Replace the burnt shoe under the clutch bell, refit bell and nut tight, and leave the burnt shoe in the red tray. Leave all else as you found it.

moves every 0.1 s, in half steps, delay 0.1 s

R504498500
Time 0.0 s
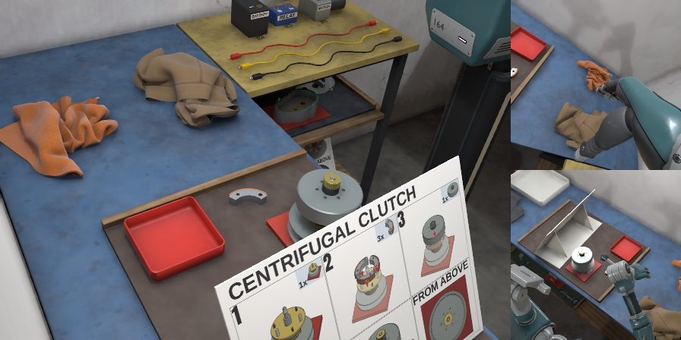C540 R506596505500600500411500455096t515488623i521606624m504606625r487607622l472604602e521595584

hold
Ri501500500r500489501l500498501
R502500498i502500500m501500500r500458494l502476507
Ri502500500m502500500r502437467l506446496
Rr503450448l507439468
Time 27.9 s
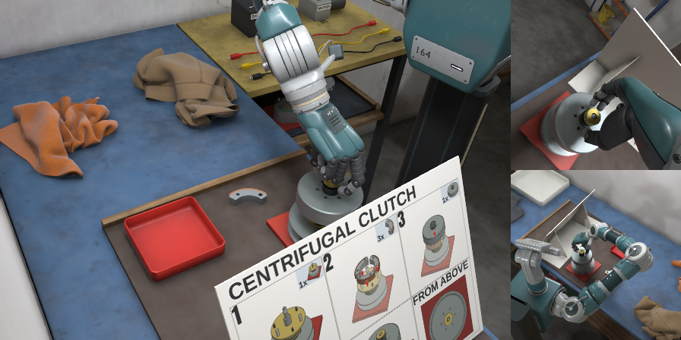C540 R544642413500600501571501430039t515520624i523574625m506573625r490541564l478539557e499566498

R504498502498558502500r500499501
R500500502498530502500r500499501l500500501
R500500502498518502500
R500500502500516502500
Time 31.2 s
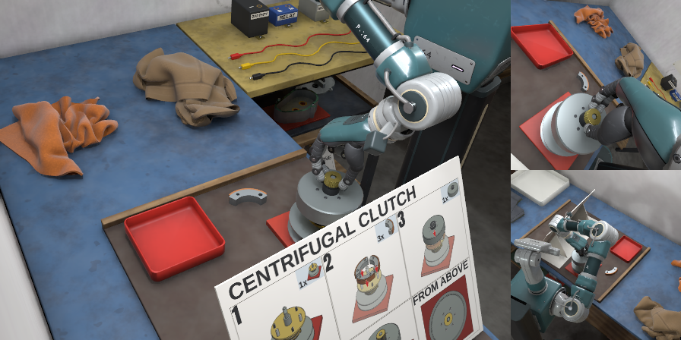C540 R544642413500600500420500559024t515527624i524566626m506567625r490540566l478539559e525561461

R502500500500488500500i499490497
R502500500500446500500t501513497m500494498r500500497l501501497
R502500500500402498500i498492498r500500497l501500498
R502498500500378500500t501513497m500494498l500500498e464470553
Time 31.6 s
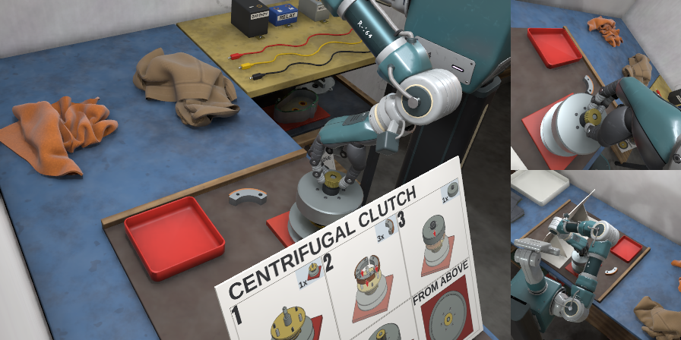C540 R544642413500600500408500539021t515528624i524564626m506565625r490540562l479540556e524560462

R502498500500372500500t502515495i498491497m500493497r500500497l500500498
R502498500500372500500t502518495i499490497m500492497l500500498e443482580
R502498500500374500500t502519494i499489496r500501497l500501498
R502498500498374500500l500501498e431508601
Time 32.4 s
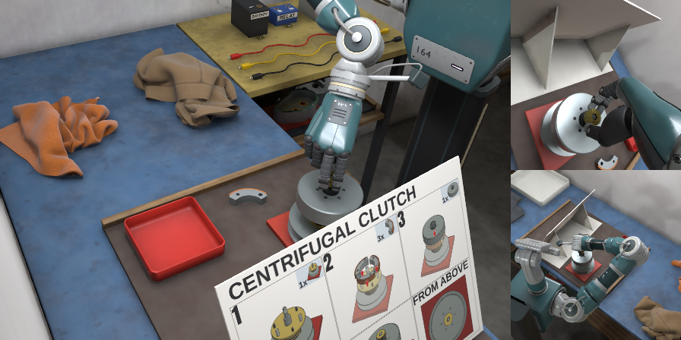C540 R544642413500600501468501405021t515528624i524563625m506564625r490541557l478541552e503558494

R502498500500426498500r500501499
R502498498500436498500
R502498498498438498500e469556518
R504498498498436500500t500512497i499492498m500495499r500501499l500500499e453602519
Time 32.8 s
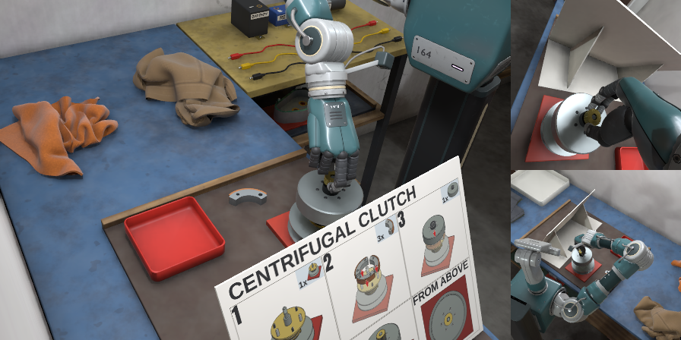C540 R544641413500600501528501404021t515528624i524563625m506564625r490542556l478542551e501557501

R502498500500432500500t501515496m500494498e453630513
R502498500500426500500t501517495i498491497e468638494
R502500500500420500500t501519494i498490496m500492496e483634479
R502500500500404500500m499492497
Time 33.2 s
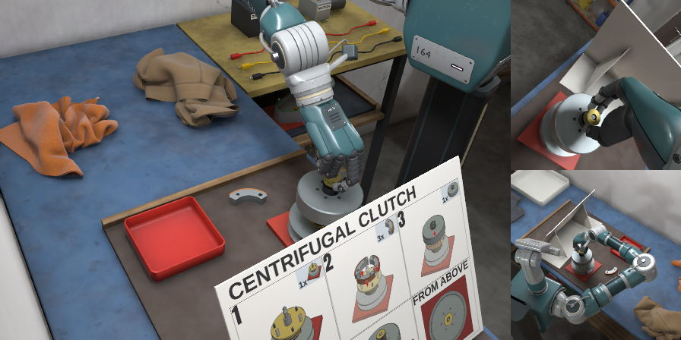C540 R544641413500600500570500428021t516528624i524563626m506564625r490543556l478542550e493580503

R502500500502388500500
R502500500502376500500i498489497
R502500500502372500500
R502500500500372500500e553496392
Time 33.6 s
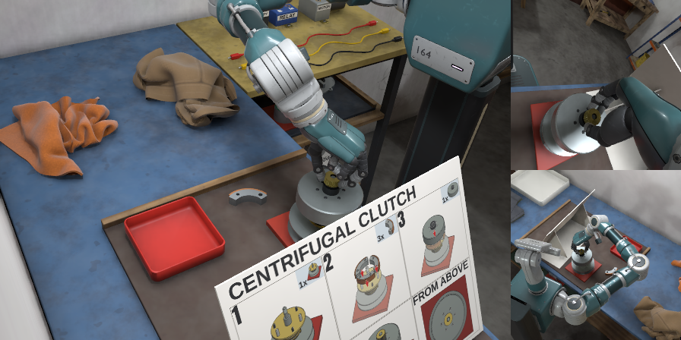C540 R544641413500600500600500498020t516529624i524564625m505564625r490543556l478542550e496595490

R502500500500372502500
R504500500500370502500
R504500500502370504500t499517495
R504500500502370504500
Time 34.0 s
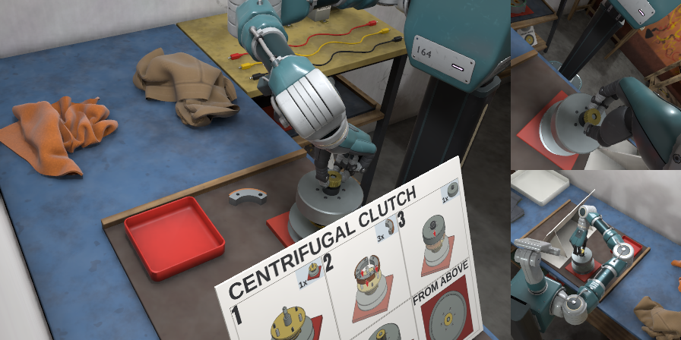C540 R544641413501600499573500569020t516529624i524564626m505564625r490543556l478542550e506595471

R504500500502376504500t499514496i498491497m501494497e566378445
R502500500502414504500t500505499i499496499m500498499
R502500502500466504500t500499500i500501500m500501500
R502500500500536502500t500499500i500501500m499501500e494502504
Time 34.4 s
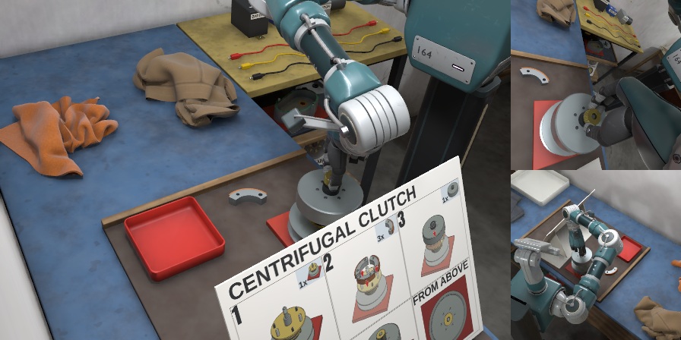C540 R544641413501600500502500600021t516528624i524565626m506564625r490543556l478542550e517579461

R502500500500590502500t499499500i500502500m500502500
R502500502500620502500t500498500i500502500m500502500e457512541
R502500502500626500500t500495500i500505500m500505500r500500501l500500501e446504560
R500498502500628500500t500492500i500507499m500507500r500499504l500499503
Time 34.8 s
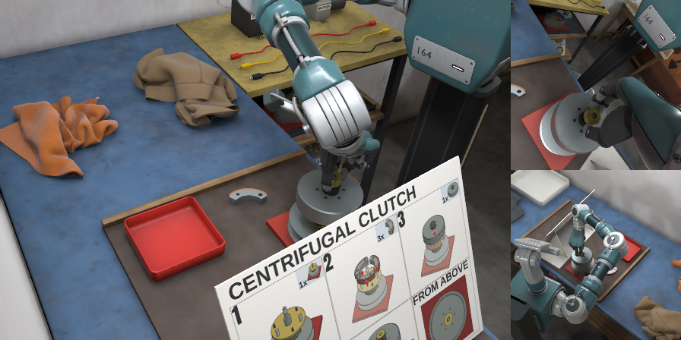C540 R544642413500600500557500582027t516525624i524568626m505567625r490543556l478542550e513581465

R500498504500628500500t499495500r500497505l501497504e440490588
R500500504500628500500i499503500m501503500r500498506l501499504
R502498502500628500500e455470599
R502498502498628500500l500500502e467454601
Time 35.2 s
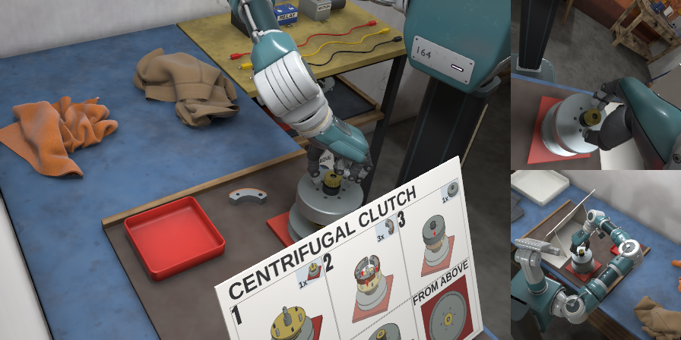C540 R544642413499600501600501507039t515520624i524574625m506573625r490540562l478540555e501579482

R504498502498626500500i500499500r500500502l500500502e486430587
R504500502498618500500r500500502
R506500500498608500500r500500502l500500502e546374527
R506498500498588500500r500500502
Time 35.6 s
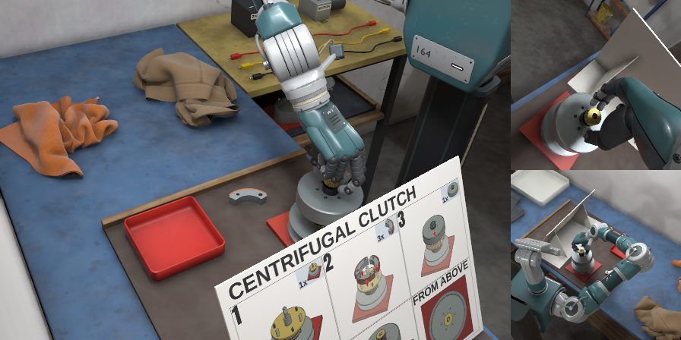C540 R544642413500600501570501429039t515520624i524574625m506573625r490540564l478540557e498566498

R504498502498556502500
R502500502500530502500l501500501
R500500502500518500500
R500500502500516500500
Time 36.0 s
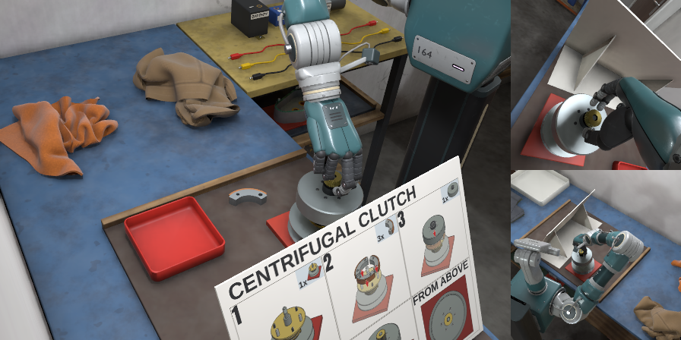C540 R544641413500600500540500408039t515520624i524574625m506573625r490540566l479540559e511544496

R502500502500518502500
R504500500500518502500
R504498500500518502500e535474486
R502500502500516500500e520486493
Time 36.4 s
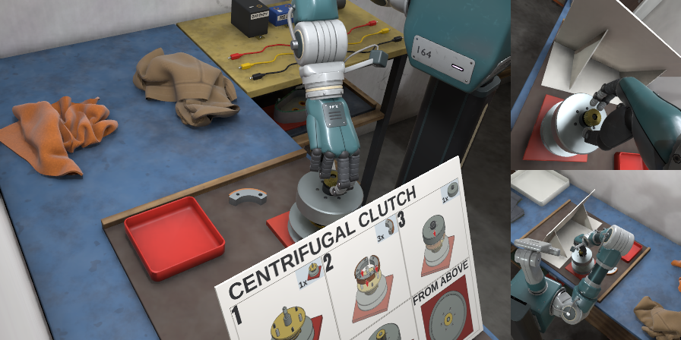C540 R544641413500600500530500404039t515520624i524574625m506573625r490540566l479540559e520536493

R500500502500516500500e510492495
R504500502500518500500e502500498
R506500500500518500500
R504500500500518500500
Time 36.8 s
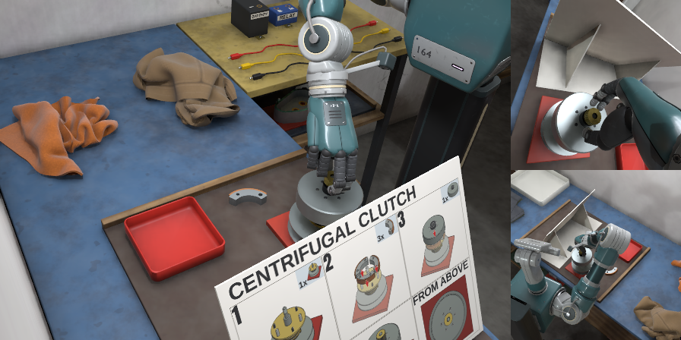C540 R544641414500600500517500401039t515520624i524574625m506573625r490540566l479540559e523534492

R500500500500518500500
R502500500500522502500
R506500500500548502500
R504498500500578500500e485526481
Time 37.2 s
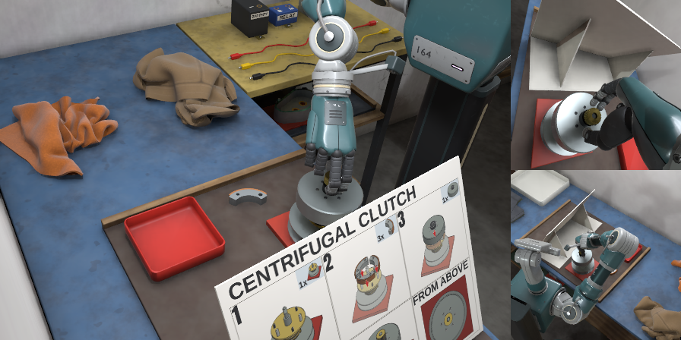C540 R544642414500600500502500400039t515520624i524574625m506573625r490540566l479540559e516539495

R502498498500600500500
R504498498500612502500
R506500498500620502500e516540419
R504500500500624502500e490586416
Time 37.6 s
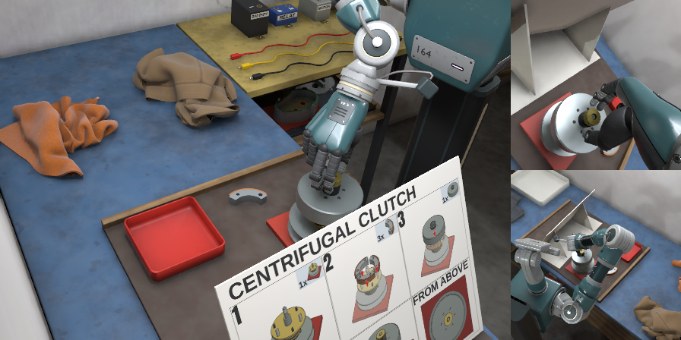C540 R544641413500600500436500423039t515520624i524574625m506573625r490540566l479540559e517542487

R500504502502626500500e500584416
R502502502502628500500
R506500502502628500500t500504500i500495500m500496500
R508500501502628500500e542530437
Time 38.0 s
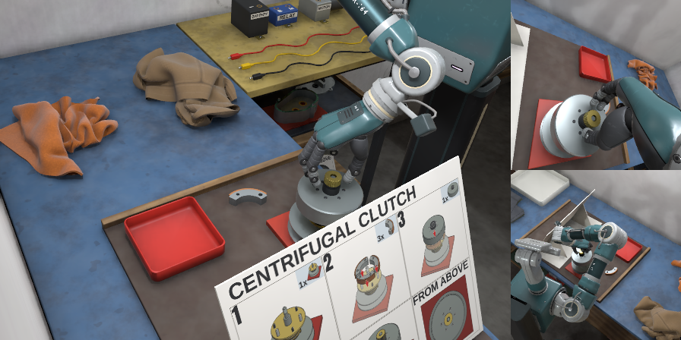C540 R543641413500600499400500500039t515520624i524573625m506573625r490540566l479540559e519556471

R504502502502610500500t500504500i500495500m500496500e531528454
R502502500502566500500t500504500i500495500m500496500
R502502502502526500500i500495500m500496500
Rt500503500i500495500m500496500
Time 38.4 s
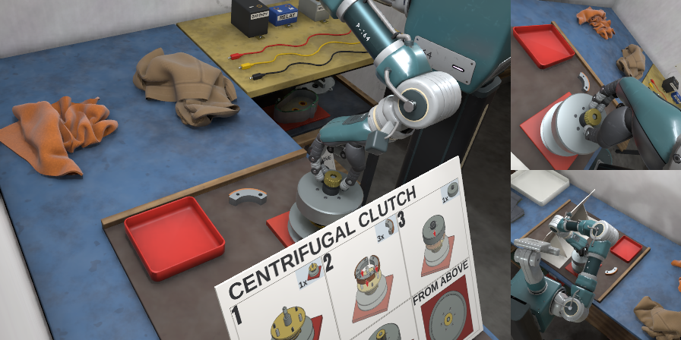C540 R544642413500600500419500559027t515525624i524566626m506568625r490540566l479540559e525561462

Rt500503500i500494500m500496500
Rt499499500i500500499m500496500
Ri500500499m500498500
R504500500500496500500t500507499i499495499m500498499
R504500500500460500500t501514497i499491498m500495498r500500497l500500498
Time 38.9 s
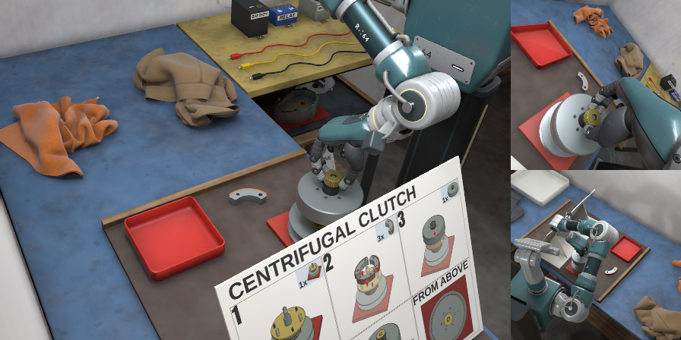C540 R544642414500600500420500560025t515525624i524565625m506564625r490540566l479540559e525561461

R502498498500412500500t501513497
R502498500498382500500t501513496i499491497m500494497r500500497l501500497e467470548
R502498500498374500500t501514496i498490497m499493497r500500497
R502498500500372500500t502517495i498489497m499492497r500500497l501501498e445480576
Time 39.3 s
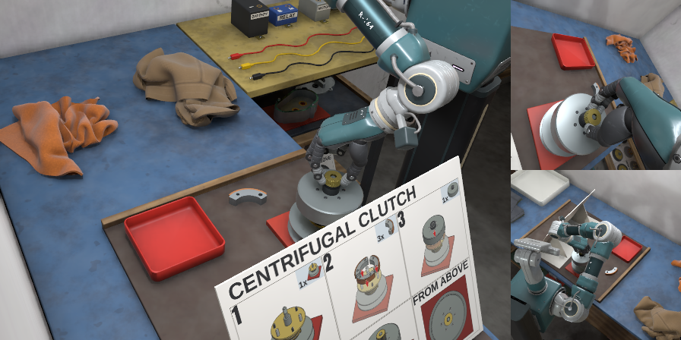C540 R544642413500600500401500514021t515527624i524563625m506564625r490540563l479540557e521558467

R502498500500372500500t502519495i498488497r500500497l500500498
R504498500500372500500m500492497r500500497l500500498e431504601
R504498502500374500500l500500498
R504498502500386500500r500501497l500501498e445518596
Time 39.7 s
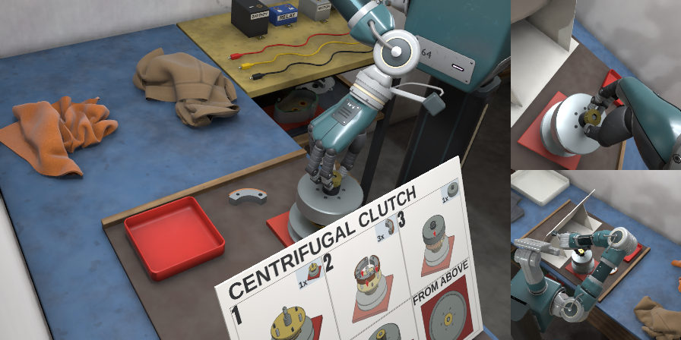C540 R544641413500600500427500431020t515527624i524563626m506563625r490540560l479540554e510556483

R502498502500400498500
R504500502500410498500e484494553
R502500502500422498500i497488496r499501499l500501499
R502498502500434500500
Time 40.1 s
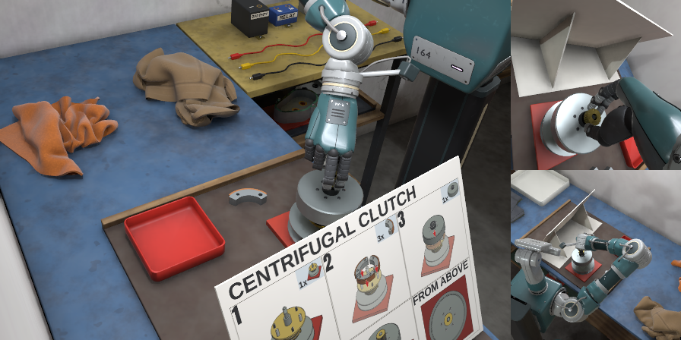C540 R544641413500600501493501400020t515528624i525563626m506563625r490541557l479541552e502558499

R502498500500440498500e479532519
R502498500500440498500t501517495r500502499e463574519
R502498500500436498500m500492497e453614515
R502498500500428500500t501512497i499490497m500495498e460634501
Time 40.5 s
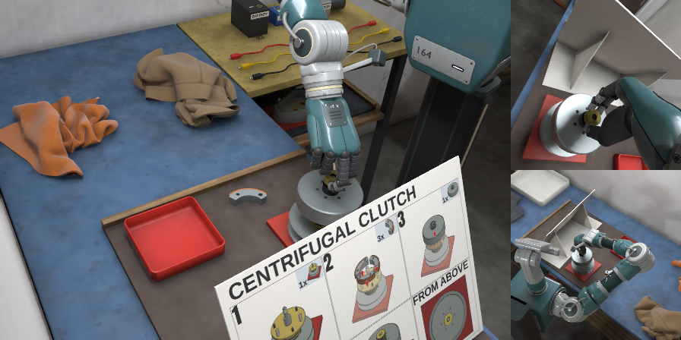C540 R544641413500600500537500407021t515528624i523563626m506563625r490542556l478542551e498563503

R502498500500424500500e473636488
R502498500500414500500e492624465
R502498500500398500500
R502500500500384500500
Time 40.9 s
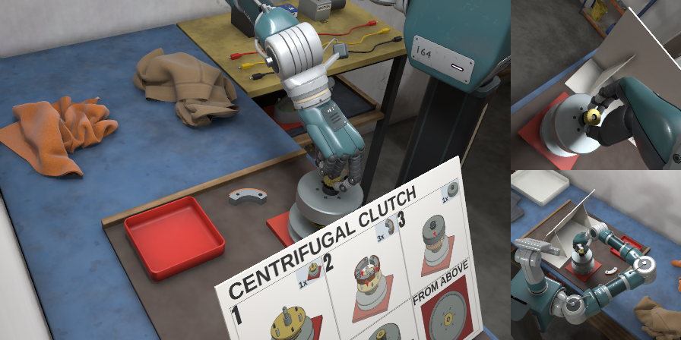C540 R544641413500600500574500432021t515528624i524563626m506564625r490543556l478542551e493589501

R502498500500376500500t500513496
R502498500500372502500t501515496i498489496m500494498e549504392
R502500500500370502500t501517495i498488496m500493497e557484392
R502498500500370502500t501518494i498487495m500492497e563480399
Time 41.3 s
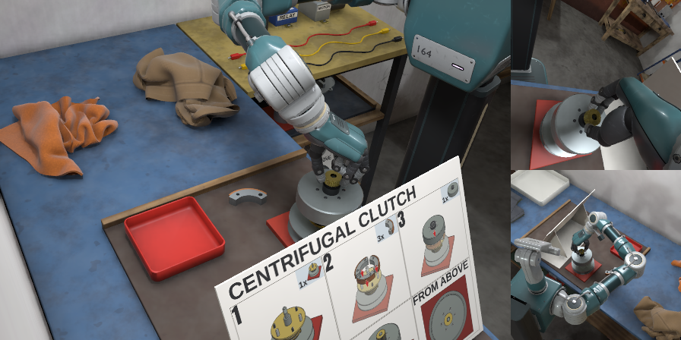C540 R544641413501600500598499517021t515528624i524563626m506564625r490543556l478542551e499596483

R504498500500372502500e566454409
R504500500500372502500e567420427
R502498500498372504500e568406437
R502496500500390504500e553430460
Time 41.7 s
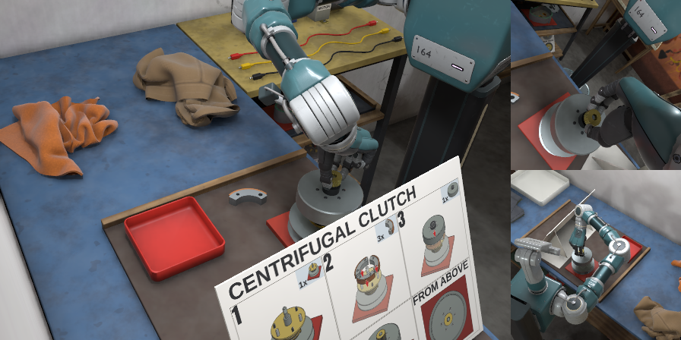C540 R544641413502600500548499588020t514527624i525562625m506563625r490543556l478542551e511587466

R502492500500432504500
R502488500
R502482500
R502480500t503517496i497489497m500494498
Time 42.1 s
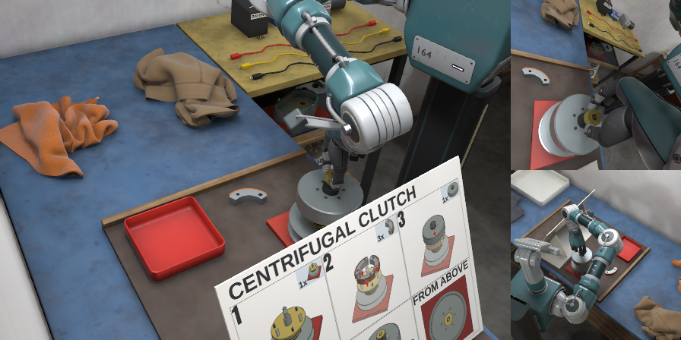C540 R544640413501600501498499600020t514527624i525562625m506563625r490543556l478542551e518578461

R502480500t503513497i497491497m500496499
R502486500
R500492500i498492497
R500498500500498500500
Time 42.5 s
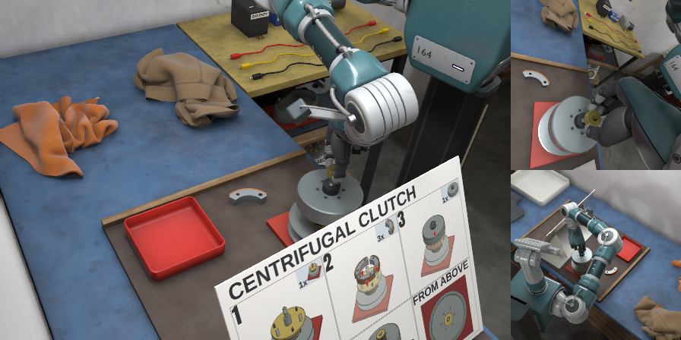C540 R544637413500600500498500600021t515527624i524561625m506564625r490543556l478542551e518577461

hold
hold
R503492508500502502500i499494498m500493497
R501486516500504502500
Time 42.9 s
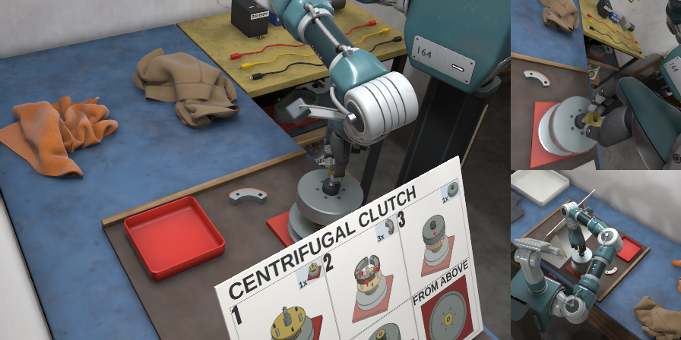C540 R544636413501600500497500600021t515527624i523561625m506565626r490543556l478542551e518576461

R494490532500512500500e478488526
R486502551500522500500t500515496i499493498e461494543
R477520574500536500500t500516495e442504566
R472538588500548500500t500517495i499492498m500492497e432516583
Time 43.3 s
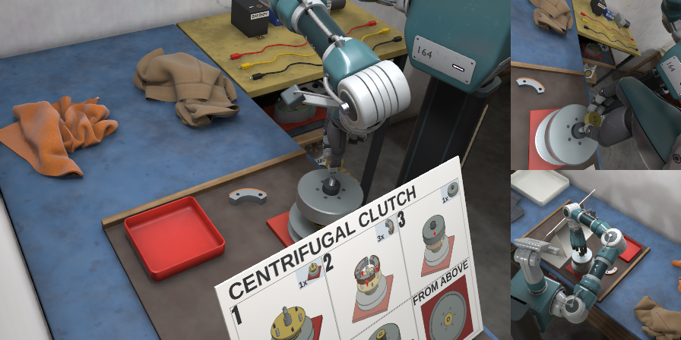C540 R542635419500600500505500600021t516527624i523561625m506564625r490543556l478542551e514574466

R470556594500558500500t501519494i499491497m500491496e430526593
R474568590500562500500e437532597
R481578573500562498500e448542588
R488584553502558498500e461546573
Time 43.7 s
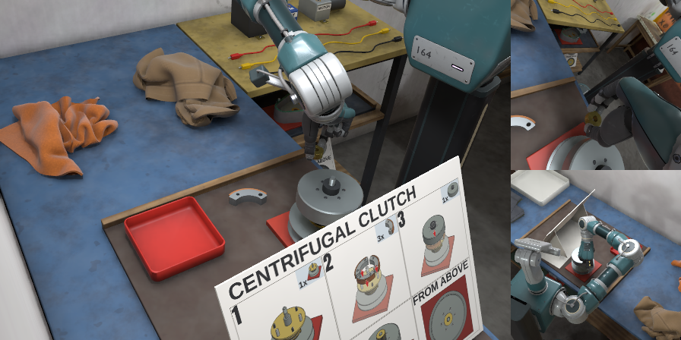C540 R536645437499600500541501591020t515528624i524560625m506565625r490543556l478542551e500579484

R494586532502550500500e475546548
R497582518500540500500e484546531
R501572510500526500500e491536517
R502562506500514500500
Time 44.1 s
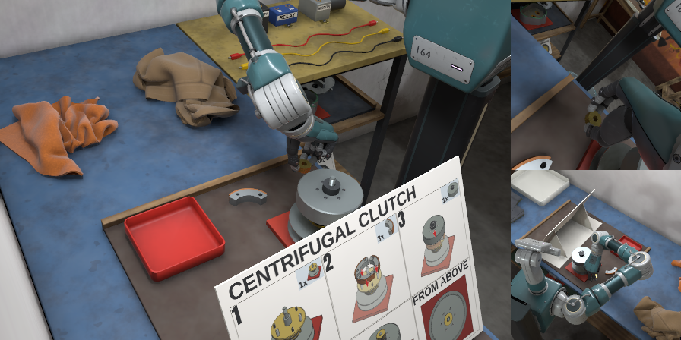C540 R534663445500600501571500571020t515528624i524560625m506565625r490543556l478542551e494588495

R504548502
R504538502498502500500
R502524500
R502514500t500514496i499494498m500493497
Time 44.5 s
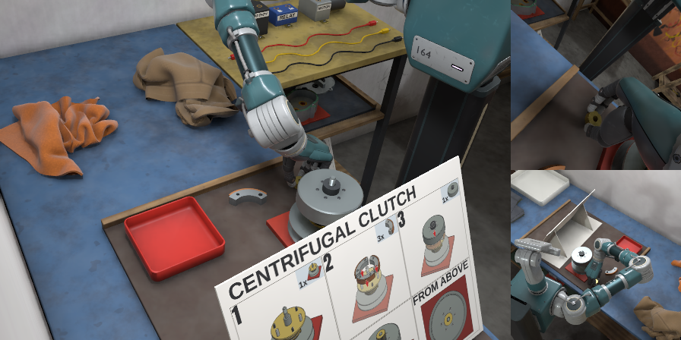C540 R534674446500600500575500566020t515528624i524560625m506565625r490543556l478542551e494593496

R502504500t500505499i500498499m500497499
Rt500499500i500501500m500501500
R502496500t500499500
Rt500499500i500502500m500502500
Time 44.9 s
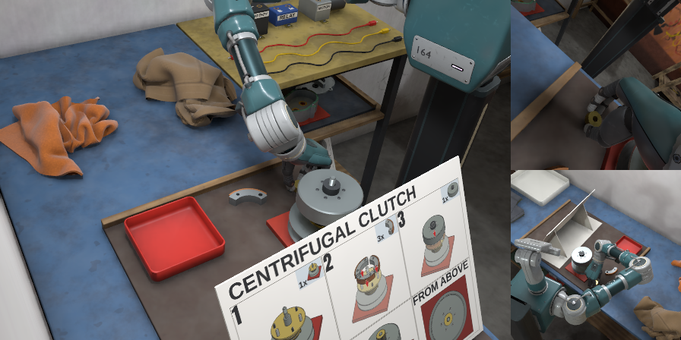C540 R534675446500600500576500566022t515526624i524561625m506565625r490543556l478542551e494595496

R502498500t500498500i500503500m500503500
Rt500495500i500508500m500506500r500499501l500499501
Rt500490500i500513500m500510500r500499502l500500503
Rt500493500i500511500r500498506l501498505
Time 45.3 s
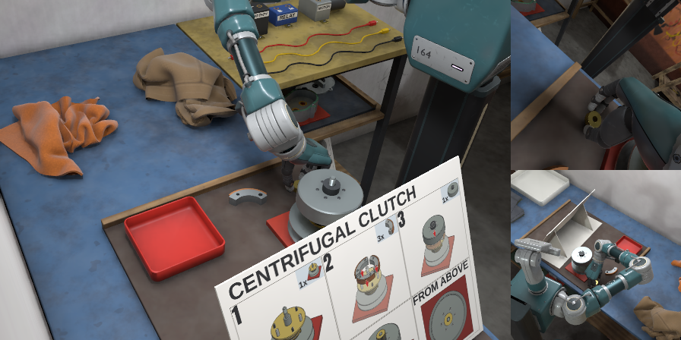C540 R534675446500600500575500566027t515524624i524563625m506568625r490543556l478542551e494594496

Ri500507500m500504500r500499504l500499503
Rr500499507l501497504
R502496500r500499505l501499503
R504486502r500499503
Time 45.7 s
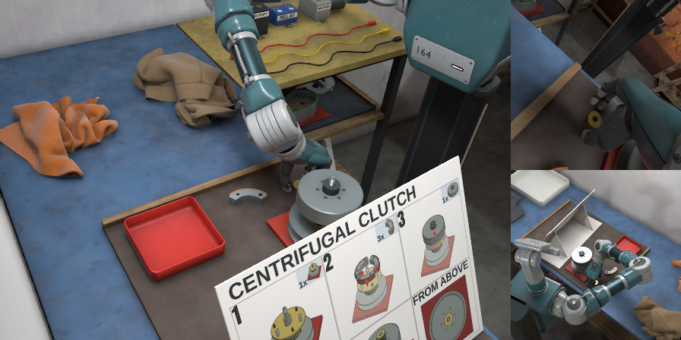C540 R534675446500600500575500566045t515517624i524576625m506577625r490541562l478540556e494594496

R504472502r500500501l500500501
R504448500500506500500r500500501l500500501e499472508
R504424494500518500500t500503500i500498500m500498500l500500501e497456518
R509398481500546500500t500508499i499497500m500496499r500500499
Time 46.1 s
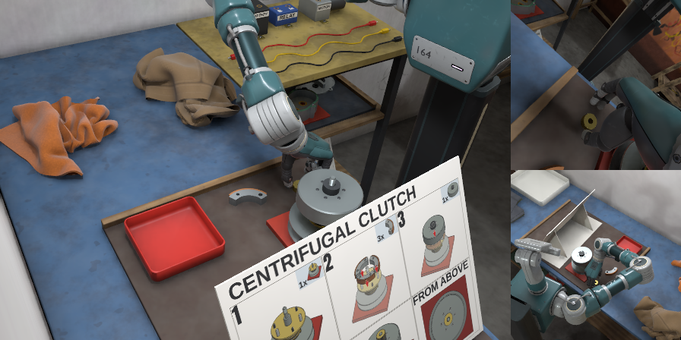C540 R534670446500600500576500565045t515516624i524576625m506577625r490540566l479539559e493592497

R514386469500574500500t500502500i500498500m500498500r499500500
R518390447502592500500t500507499i499497500m500496499r500500499e499450536
R523404424502596500500t500498500i500501500m500501500r500500501e505446518
R529422402500596500500e510452497
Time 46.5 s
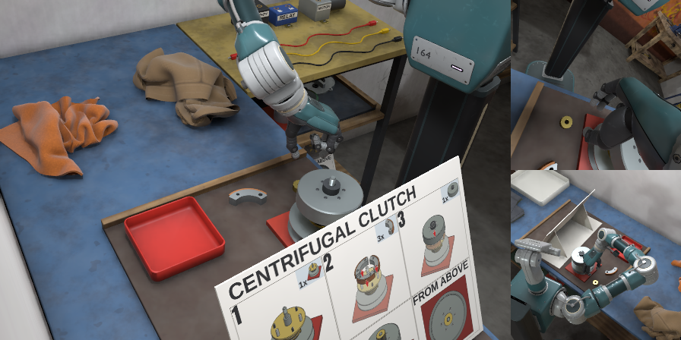C540 R536649440500600500597500525037t515521624i524573625m506573625r490540566l479539559e493581505

R531440396498590500500t500496501e515456483
R530462406498574500500e518462469
R527480422498554500500e518470467
R519500451498530500500e510490473
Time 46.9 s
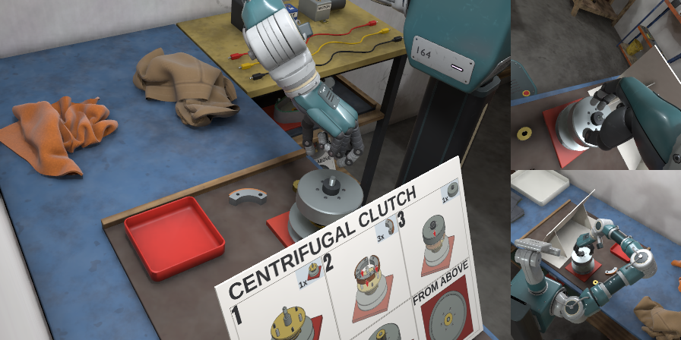C540 R541636420500600501594500465040t515519624i524575625m506574625r490540566l479539559e496571502

R512512473498514500500e505500482
R505514492
R504506498
hold
